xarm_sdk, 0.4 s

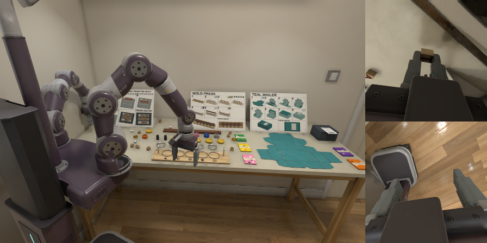R 286 -385 147, 0 0 -100, 0 -100 0, 94. L 482 484 74, 0 0 -100, 64 77 0, 21. Base. Camera -384 -703 674, 82 41 -41, 45 -89 1
right.set_servo_cartesian([285.5, -385.4, 147.1, -179.7, 0.0, 0.0])
right.set_gripper_position(850)
left.set_servo_cartesian([482.2, 484.0, 74.4, 179.9, 0.0, 139.9])
left.set_gripper_position(191)
base.move(0.0, 0.0, 0.0)

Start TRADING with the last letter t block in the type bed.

right.set_servo_cartesian([285.0, -386.4, 146.8, -179.6, 0.0, 0.0])
left.set_servo_cartesian([451.8, 398.1, 79.4, 179.9, -0.1, 133.2])
left.set_gripper_position(149)
